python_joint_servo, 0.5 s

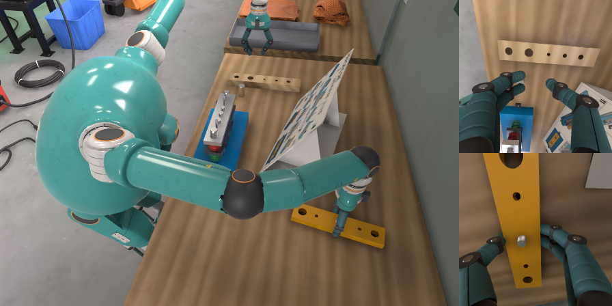R joints 111 56 -89 62 104 -79 -40, 647 -256 17, 2 4 -100, 38 92 4, 47, tips 0 -52 145, 12 12 147, -12 12 147. L joints 135 99 -99 100 -70 94 18, 463 405 171, 0 0 -100, 98 -18 0, 32, tips 0 25 145, 12 -24 146, -12 -24 147. Torso joints 405. Base. Camera 342 -756 784, 1 70 -71, 100 -2 -1
right.servo_j([1.932, 0.984, -1.555, 1.076, 1.821, -1.383, -0.699])
right.gripper.move(0.047)
right.move_thumb(0.000, -0.052, 0.145)
right.move_index(0.012, 0.012, 0.147)
right.move_middle(-0.012, 0.012, 0.147)
left.servo_j([2.354, 1.724, -1.735, 1.754, -1.227, 1.649, 0.307])
left.gripper.move(0.032)
left.move_thumb(0.000, 0.025, 0.145)
left.move_index(0.012, -0.024, 0.146)
left.move_middle(-0.012, -0.024, 0.147)
torso.move(0.405)
base.move(0.000, 0.000, 0.000)

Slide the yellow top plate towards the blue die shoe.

right.servo_j([1.888, 1.244, -1.546, 1.354, 1.816, -1.369, -1.071])
right.gripper.move(0.032)
right.move_thumb(0.000, -0.012, 0.138)
right.move_index(0.012, -0.018, 0.131)
right.move_middle(-0.012, -0.018, 0.131)
left.servo_j([2.352, 1.726, -1.737, 1.758, -1.228, 1.647, 0.308])
left.move_index(0.012, -0.023, 0.146)
base.move(0.000, 0.000, -0.001)
